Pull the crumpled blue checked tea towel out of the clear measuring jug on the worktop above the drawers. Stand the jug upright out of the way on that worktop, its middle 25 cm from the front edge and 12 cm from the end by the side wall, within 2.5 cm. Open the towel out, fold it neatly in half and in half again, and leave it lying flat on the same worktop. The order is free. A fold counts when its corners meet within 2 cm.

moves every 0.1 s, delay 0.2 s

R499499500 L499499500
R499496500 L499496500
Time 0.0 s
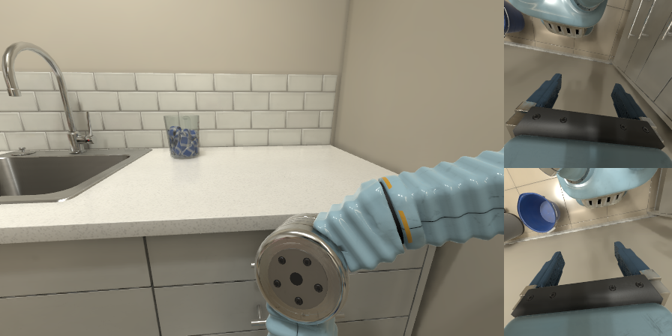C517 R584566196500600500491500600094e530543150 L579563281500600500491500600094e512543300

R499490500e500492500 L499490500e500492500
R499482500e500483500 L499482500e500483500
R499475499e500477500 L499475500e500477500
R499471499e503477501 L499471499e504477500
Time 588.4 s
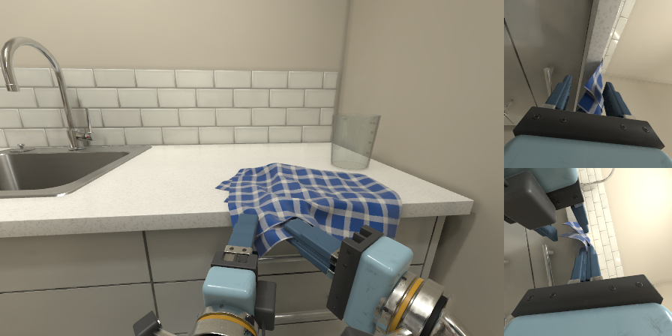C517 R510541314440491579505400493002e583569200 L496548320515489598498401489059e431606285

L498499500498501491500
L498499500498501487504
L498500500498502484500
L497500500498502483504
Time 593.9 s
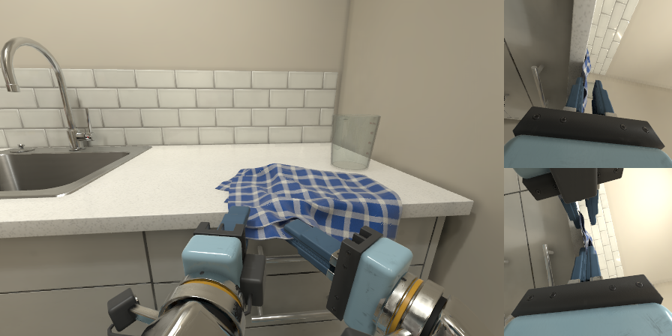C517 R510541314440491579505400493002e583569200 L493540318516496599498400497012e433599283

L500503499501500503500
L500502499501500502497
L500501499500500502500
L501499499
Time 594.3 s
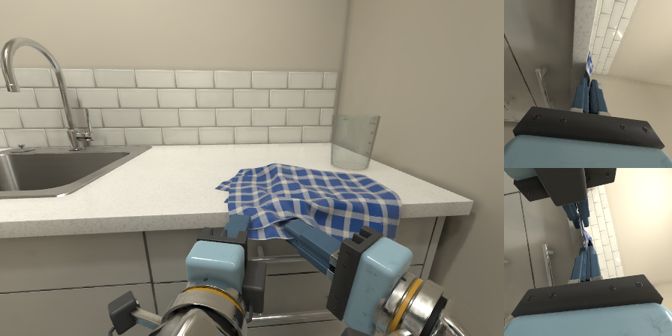C517 R510541314440491579505400493002e583569200 L493542318516496599502400496006e433600283

L502499499
hold
L503498499501500501500
L504498500
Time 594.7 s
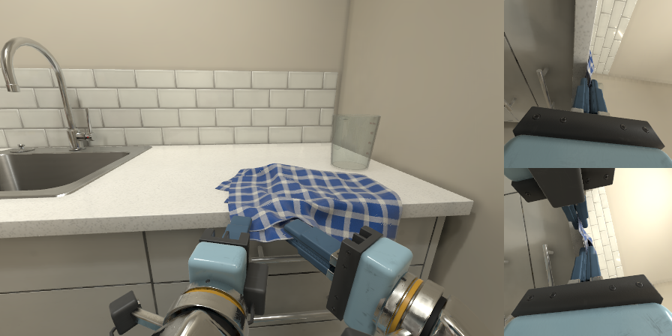C517 R510541314440491579505400493002e583569200 L494542318516497599503400496006e433599283

L505498500
L505499499500500501505
L505499499500500502500
L504498499500500502497
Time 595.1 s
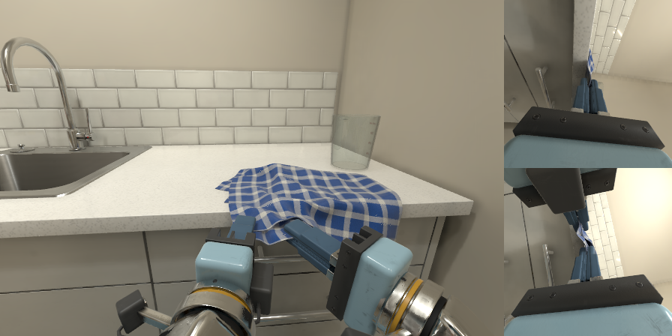C517 R510541314440491579505400493002e583569200 L495542318516496599504400496011e433598283

L503498500
L502498499
hold
hold
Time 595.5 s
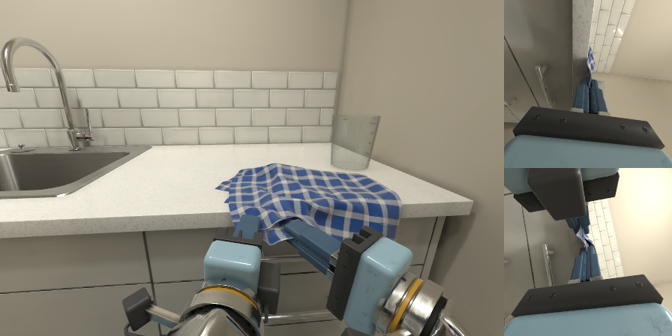C517 R510541314440491579505400493002e583569200 L497542318516497599506400496007e433597283

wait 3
L499499499500500499506
L497499499500500498500
L495499498500500496500
L494499498500500495505
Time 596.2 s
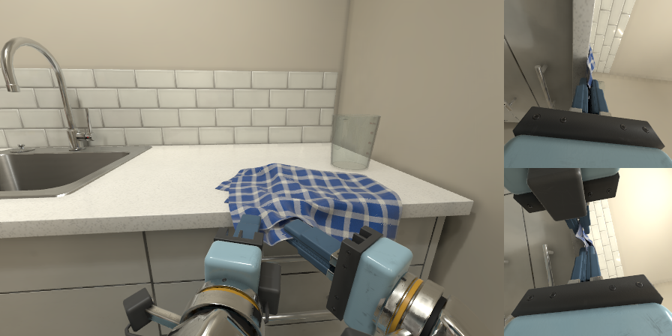C517 R510541314440491579505400493002e583569200 L496542318516497599505400496013e433597283

L493500498499500494500
L493500498499500495500
L493500498499500495500
L494501498499500495500
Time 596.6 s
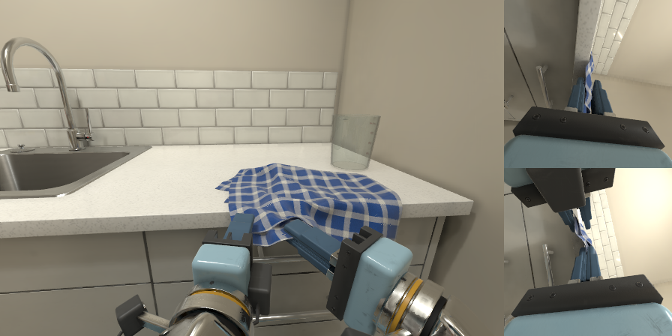C517 R510541314440491579505400493002e583569200 L494542318515496599498400497018e433600282

L494501497499500495500
L494501497500500495504
L494501498500499496500
L495501498500499496500
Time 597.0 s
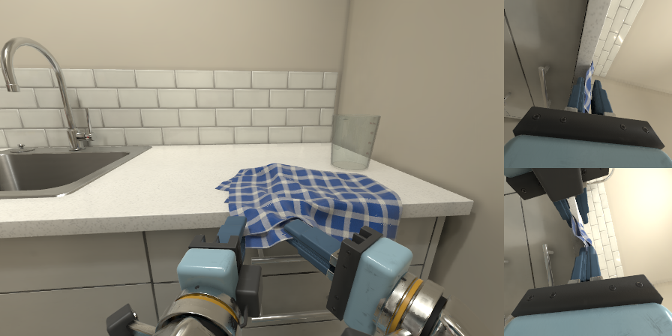C517 R510541314440491579505400493002e583569200 L491543317515496599490400498018e432602282

L496499498499499498500
L498497499499500500500
L500495499499500503500
L501494499499500504497
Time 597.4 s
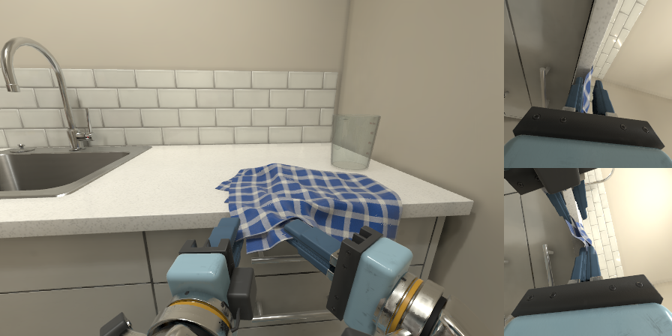C517 R510541314440491579505400493002e583569200 L490543317514497599487401499022e432603281

L501493499499500505500
L501493500499500505500
L502494500500500504500
L501495500500500503500
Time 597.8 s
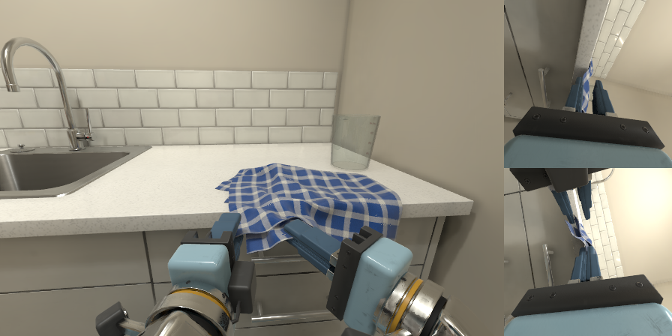C517 R510541314440491579505400493002e583569200 L490541317514499599494400500022e432600281

hold
L500498499
hold
hold
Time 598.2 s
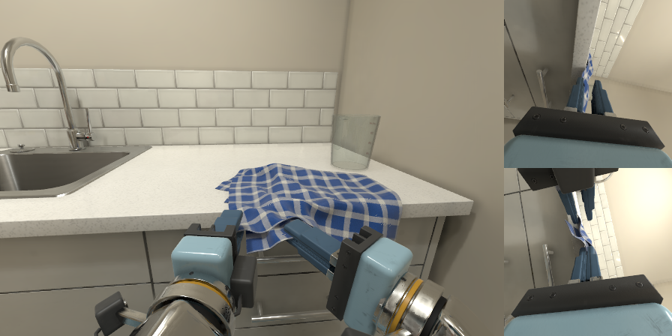C517 R510541314440491579505400493002e583569200 L490541317514500599497400501019e433599281

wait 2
L500499499500500500497
hold
L500501499500500500491
L500502499500500500481
L501502499
L501501499
L500501499
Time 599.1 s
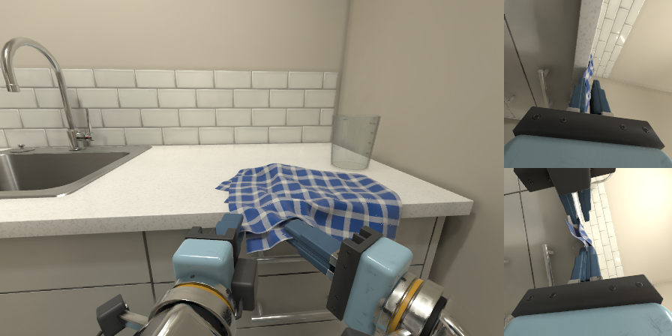C517 R510541314440491579505400493002e583569200 L491542317514500599497400501002e432600281

hold
hold
hold
L501495500500501500500
L501491502500502501500
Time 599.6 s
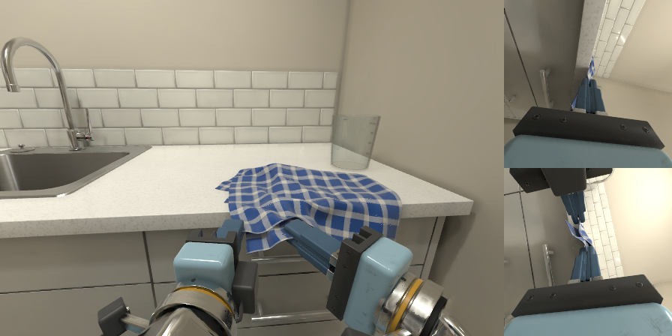C517 R510541314440491579505400493002e583569200 L491542317514500599496400501002e432600281

L501484504499505501500
L500478506499507502500
L501475507499508502500
L502474508499507502500e507486514
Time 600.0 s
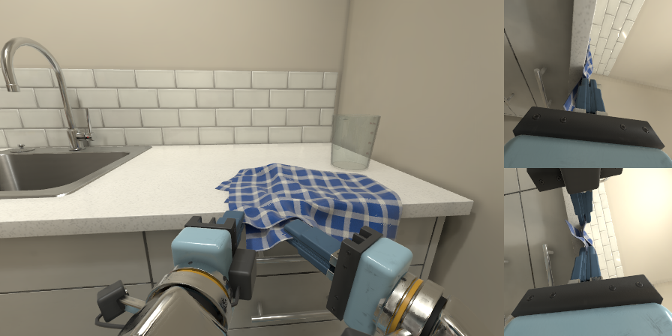C517 R510541314440491579505400493002e583569200 L491537319521502598498400502002e434597283

L503474509498506502500
L504475510496505502500
L504476510495504502500
L505478510495502502500
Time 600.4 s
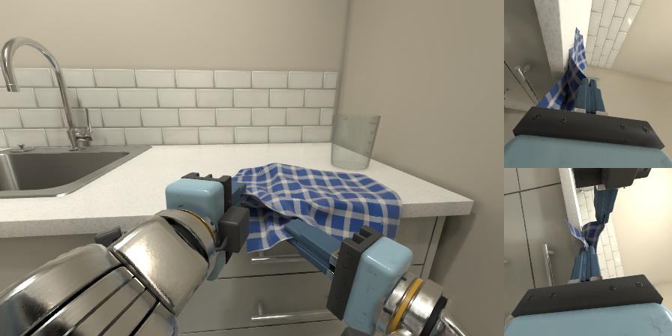C517 R510541314440491579505400493002e583569200 L492527323529507595502400506002e437590288

L505480510495501501500e510479494
L505483508496501501500e508483488
L504491503e503492489
L504500498501500500500
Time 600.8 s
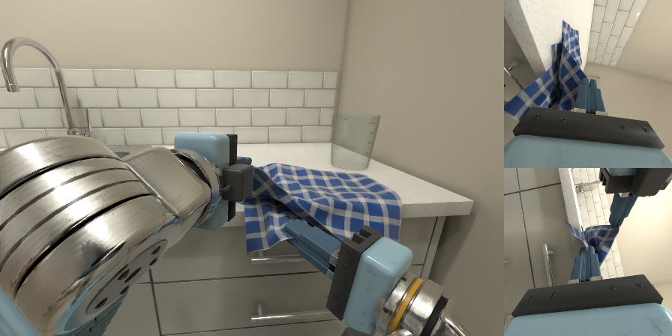C517 R510541314440491579505400493002e583569200 L494520327532514594504401514002e441581286

L504510493504499499500
R499499499 L503516489505499498500
L502519487506498498500
L502519488506498498500
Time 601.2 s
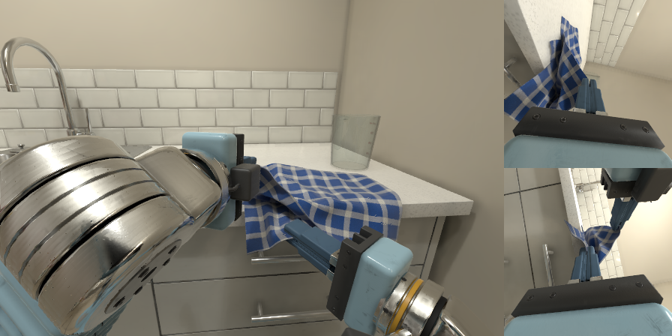C517 R510541314440491579505400493002e583569200 L496523325531510595503401510002e439585284

L502519489505498499500
L501519489503497499500e494515504
L500519490502497499500e496512505
L499518491502496500500
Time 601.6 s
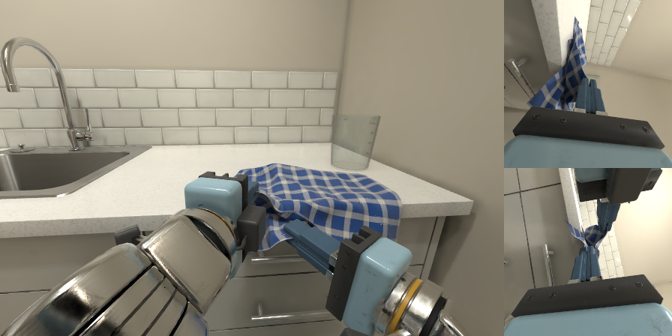C517 R510541314440491579505400493002e583569200 L496531321528502596500400502002e435593283

L498516492502495500500
L498514493501495500500
L497511495500495500500
L497508496500496500500
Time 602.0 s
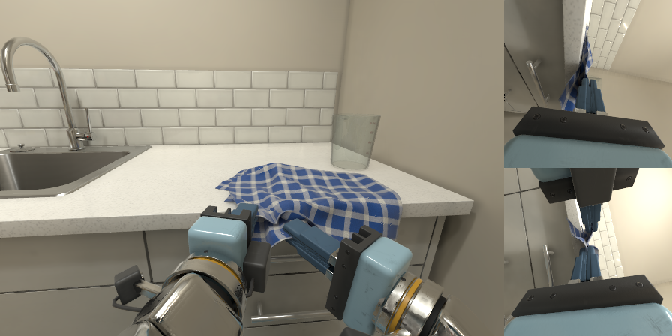C517 R510541314440491579505400493002e583569200 L496538318521500598500400500002e433597281

L498505497500496500500
L499502498
L499500498
hold
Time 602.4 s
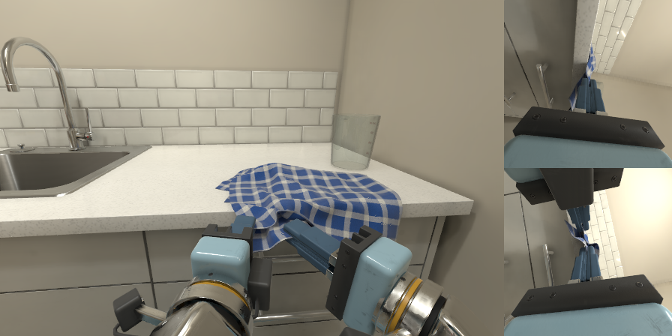C517 R510541314440491579505400493002e583569200 L495541317516500599500400500002e433598279

hold
hold
L500498499500500500510
L500497499
L500496499
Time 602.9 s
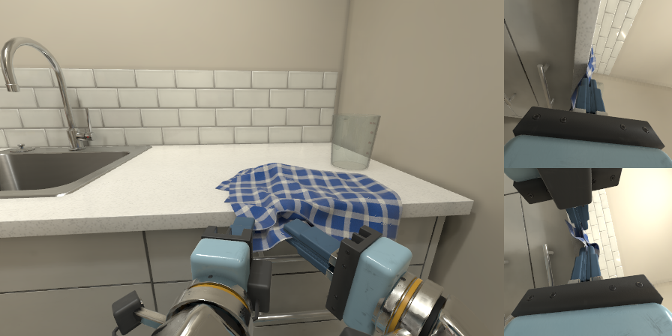C517 R510541314440491579505400493002e583569200 L495541317516500599500400500003e433598279

L500496498500500500508
L500496497
L500496495500500500506
L499496491501500499500
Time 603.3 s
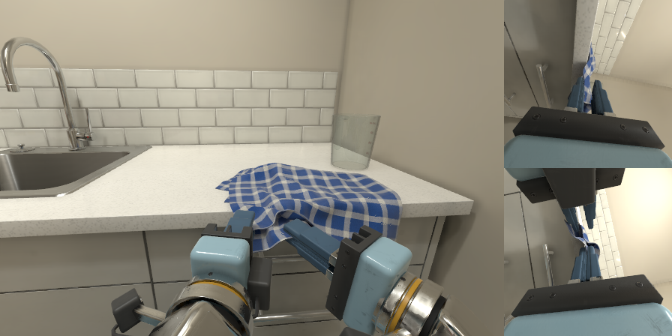C517 R510541314440491579505400493002e583569200 L495540317516500599500400500020e433597278

L498497486501500498505
L497497483
L497498482500501498506
L498499484501501498500
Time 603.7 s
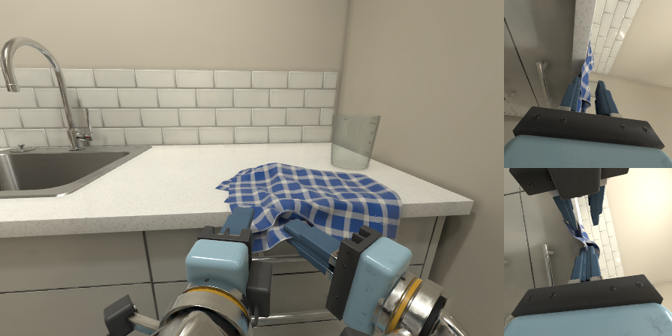C517 R510541314440491579505400493002e583569200 L494540313516499599498400499031e433597276

L498501487501501497509
L498503490502501496500
L498506494502502494510
L499507497502502494500
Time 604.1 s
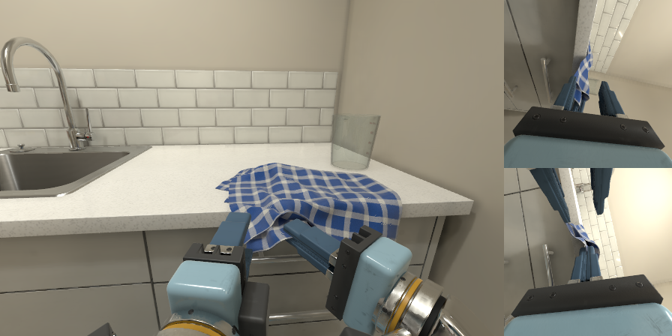C517 R510541314440491579505400493002e583569200 L493540307517498598495400498046e433599274

L500507499501501494503
L501506502501501494500
L502505507501501493500
L503503512500501493500
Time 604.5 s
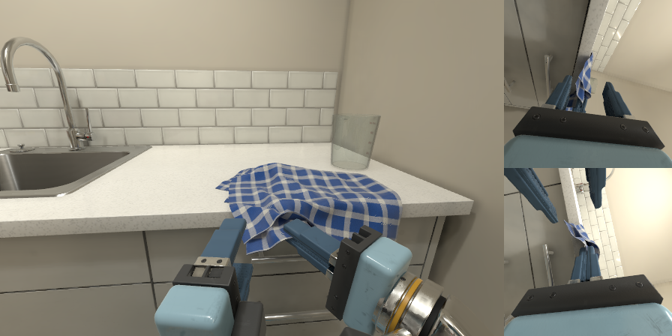C517 R510541314440491579505400493002e583569200 L493543307519494598486401496059e431603275

L504501515500501493503
L505501516500500494500
L504499515500500495500e500500511
L504498513499500497500
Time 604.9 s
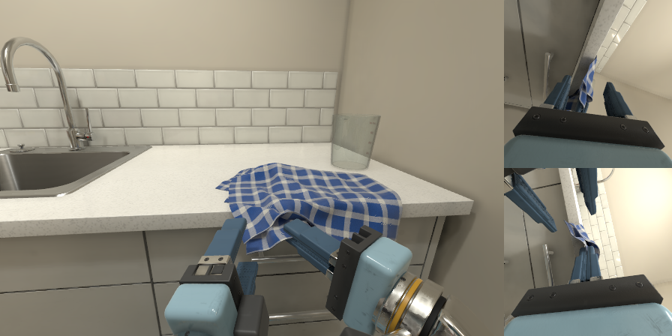C517 R510541314440491579505400493002e583569200 L494545312519491598476403496062e431605277

L504497512499501497500
L503498509
L502498506
hold
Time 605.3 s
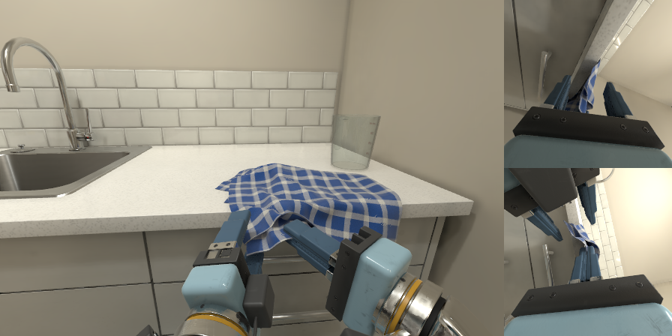C517 R510541314440491579505400493002e583569200 L496545318519492598472404497062e431605281

hold
L500498499
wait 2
L500498499501499500496e501498505
L500498499502499500488e501499509
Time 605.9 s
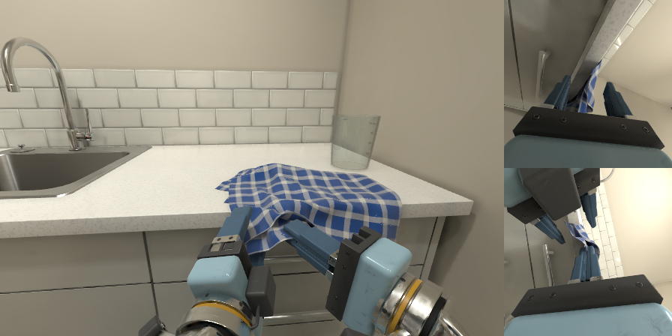C517 R510541314440491579505400493002e583569200 L496545319519492598472404497062e431605281

L501497499503499500500e501499508
L502497499503500500492
L502496499504499501500
L501496499504499501492
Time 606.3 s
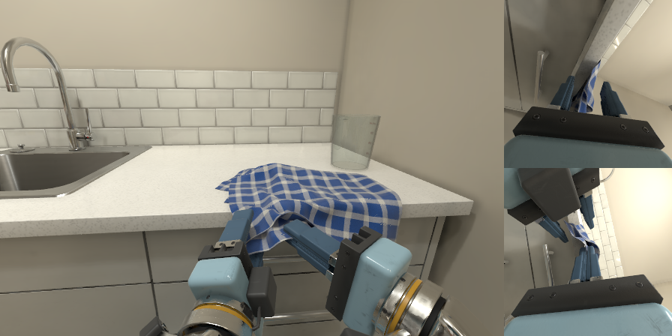C517 R510541314440491579505400493002e583569200 L497544319518489598471404494044e431604284

L501496499504499501500
L501497499503499501491
L502499499503499501500
L501500499502499501492
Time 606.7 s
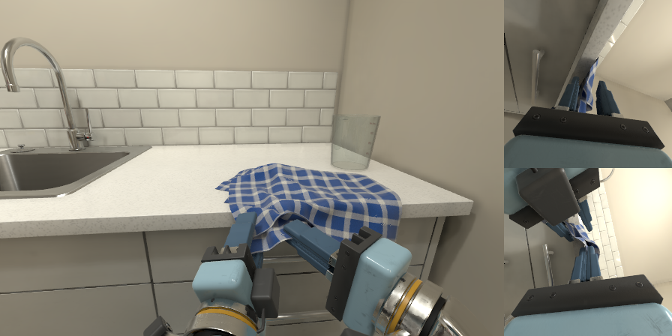C517 R510541314440491579505400493002e583569200 L497543319517484597473404489027e431605285

L501501499e500501505
L501502499501499501492e501500509
L501503500e501501508
L501502500501499501495
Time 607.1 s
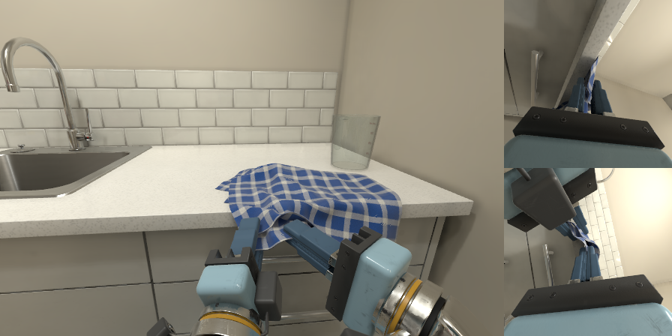C517 R510541314440491579505400493002e583569200 L498544319516482597474404487010e432605286

L500502499
L501502499501499501500
hold
L500499500500500501500
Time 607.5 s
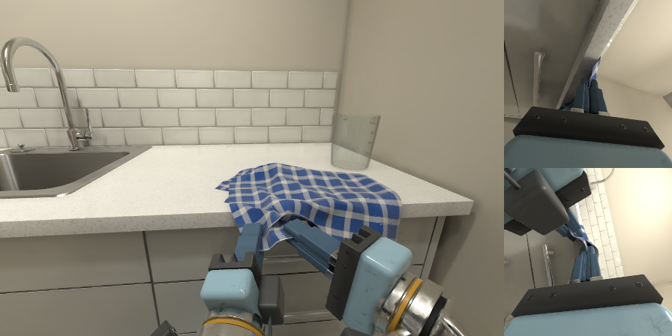C517 R510541314440491579505400493002e583569200 L498546319515481597475404485006e431606287

hold
L500499499
hold
hold
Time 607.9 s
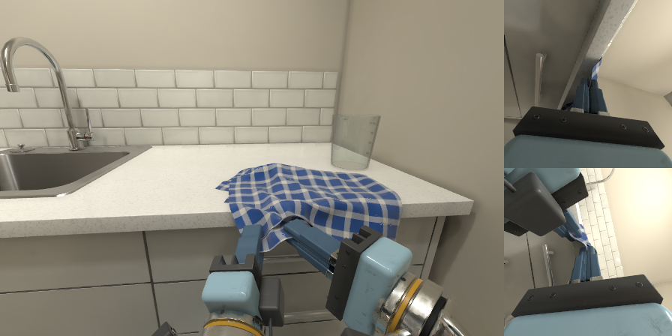C517 R510541314440491579505400493002e583569200 L498546319515481597476404485006e431606287

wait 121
Re497495496
Re495492494
hold
Re495493495
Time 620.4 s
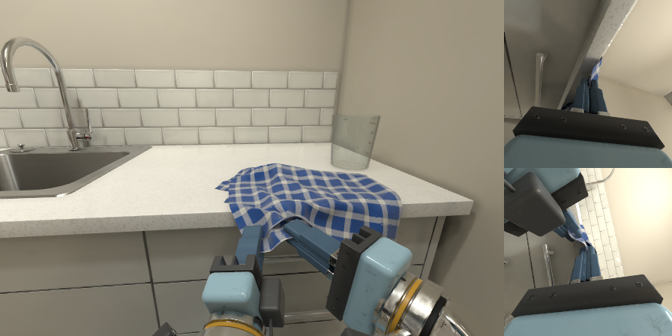C517 R510541314440491579505400493002e582568199 L498546319515481597476404485006e431606287

hold
Re493492494
hold
Re493491494
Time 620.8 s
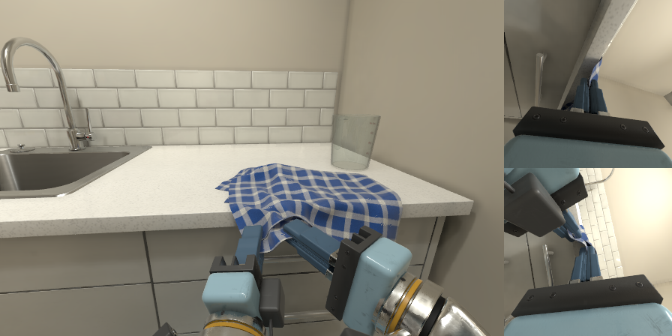C517 R510541314440491579505400493002e580565198 L498546319515481597476404485006e431606287

Re492490494
Re491490493
Re491490493
Re489488493
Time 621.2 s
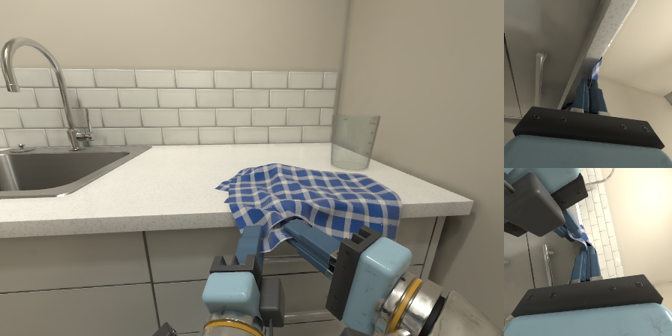C517 R510541314440491579505400493002e577562195 L498546319515481597476404485006e431606287

Re486487492
Re482485491
R500499499499500500500e477482489
Re472479489
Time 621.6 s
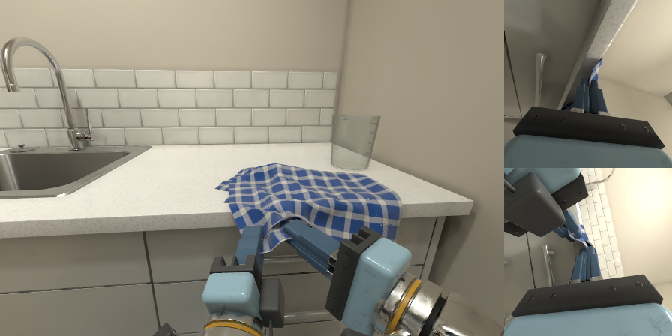C517 R510541314440491579505400493002e572557192 L498546319515481597476404485006e431606287

Re467479489
Re473484492
hold
R501498499
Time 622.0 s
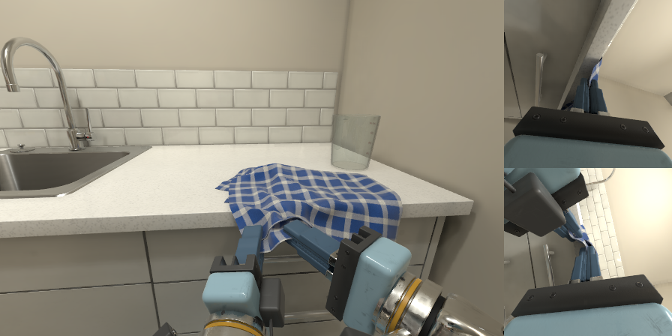C517 R510541314440492579505400493002e561549189 L498546319515481597476404485006e432606287

hold
hold
R500499499
hold
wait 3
